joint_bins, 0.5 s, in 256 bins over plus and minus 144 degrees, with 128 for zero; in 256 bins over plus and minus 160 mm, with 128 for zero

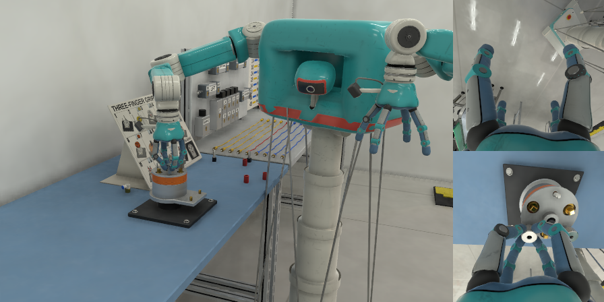R joints 59 42 -61 91 73 -89 -107, 469 -196 147, -4 2 -100, -96 29 4, 17, tips 0 -14 123, 16 0 122, 0 16 123, -14 0 123. L joints 38 82 -24 128 -86 101 -37, 337 367 305, 0 0 -100, 0 -100 0, 126, tips 0 73 123, 73 0 123, 0 -73 123, -73 0 123. Torso joints 551. Base. Camera 1255 792 536, -69 -68 -26, -71 71 3

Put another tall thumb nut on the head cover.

125 126 132 128 125 125 181 4 128 128 127 128 129 128 128 127 127 128 128 127 128 128 128 128 128 128 128 255 128 128 128 128 128 128 128 128 128 128 128 128 128 128 128 128
